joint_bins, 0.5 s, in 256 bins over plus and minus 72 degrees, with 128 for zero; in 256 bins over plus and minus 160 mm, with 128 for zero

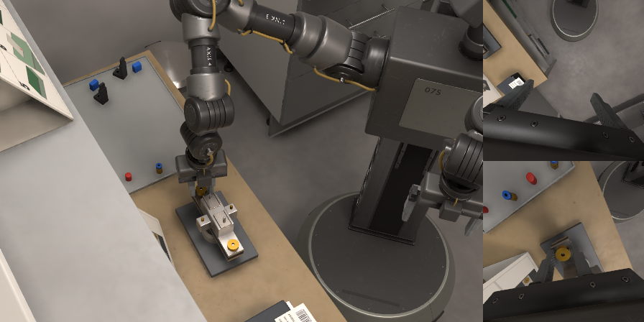R joints -21 122 -1 121 -54 14 104, 361 -519 91, -1 0 -100, -45 89 1, 33. L joints 150 -7 -124 89 -46 60 -168, 457 -20 342, 0 0 -100, 0 100 0, 110. Torso joints 704. Base. Camera 1225 -267 1502, -56 -11 -82, -25 97 5

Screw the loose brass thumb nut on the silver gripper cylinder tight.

128 132 124 129 134 128 29 76 128 128 128 128 128 128 128 255 128 128 128 128
